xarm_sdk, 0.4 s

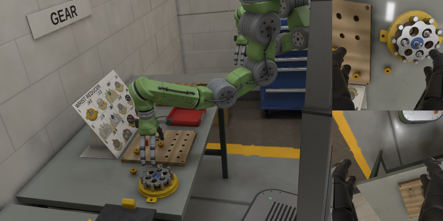R 376 -372 144, 0 0 -100, 0 100 0, 126, tips 18 -74 147, 18 74 147, -18 74 147, -18 -74 147. L 370 553 93, 1 -1 -100, -39 92 -2, 126, tips 18 81 143, 18 -81 143, -18 -81 143, -18 81 143. Base. Camera -321 1333 761, 55 -71 -44, -82 -55 -14
right.set_servo_cartesian([376.5, -371.6, 144.2, 179.9, 0.0, 180.0])
right.set_gripper_position(850)
right.move_thumb(18.4, -73.8, 146.7)
right.move_index(18.4, 73.7, 146.7)
right.move_middle(-18.4, 73.7, 146.7)
right.move_ring(-18.4, -73.7, 146.7)
left.set_servo_cartesian([370.5, 553.1, 92.8, -179.1, 0.0, -157.0])
left.set_gripper_position(850)
left.move_thumb(18.5, 80.9, 142.7)
left.move_index(18.4, -80.7, 142.9)
left.move_middle(-18.4, -80.6, 142.9)
left.move_ring(-18.4, 81.2, 142.6)
base.move(0.0, 0.0, 0.0)

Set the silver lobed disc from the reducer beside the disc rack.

right.set_servo_cartesian([376.5, -371.3, 144.3, 180.0, 0.0, 180.0])
left.set_servo_cartesian([324.6, 615.8, 82.9, -179.7, -0.2, -161.8])
left.move_thumb(18.4, 81.5, 143.3)
left.move_index(18.4, -80.7, 142.8)
left.move_middle(-18.4, -81.4, 142.4)
base.move(0.1, -0.2, 0.0)
